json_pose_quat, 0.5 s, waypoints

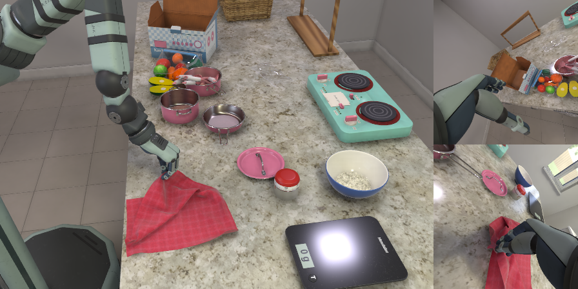R 184 -574 67, -3 9 -100, 40 -91 -9, 0, tips 12 33 106, 18 41 105, 4 40 107, -11 39 102. L 473 -75 445, 0 0 -100, -100 0 0, 81, tips 13 10 103, 18 -89 104, 3 -89 105, -11 -90 102. Camera -316 -1137 741, 61 49 -63, 61 -79 -3
{"right": {"position": [0.184, -0.574, 0.067], "rotation": [0.046, -0.978, -0.204, 0.006], "gripper": 0.000, "thumb": [0.012, 0.033, 0.106], "index": [0.018, 0.041, 0.105], "middle": [0.004, 0.040, 0.107], "ring": [-0.011, 0.039, 0.102]}, "left": {"position": [0.473, -0.075, 0.445], "rotation": [0.001, -0.707, 0.707, 0.001], "gripper": 0.081, "thumb": [0.013, 0.010, 0.103], "index": [0.018, -0.089, 0.104], "middle": [0.003, -0.089, 0.105], "ring": [-0.011, -0.090, 0.102]}}

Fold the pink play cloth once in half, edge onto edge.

{"right": {"position": [0.175, -0.638, 0.101], "rotation": [0.123, -0.991, -0.054, -0.005], "thumb": [0.014, 0.051, 0.100], "index": [0.017, 0.032, 0.102], "middle": [0.003, 0.035, 0.104]}, "left": {"rotation": [0.001, -0.707, 0.707, 0.000]}}
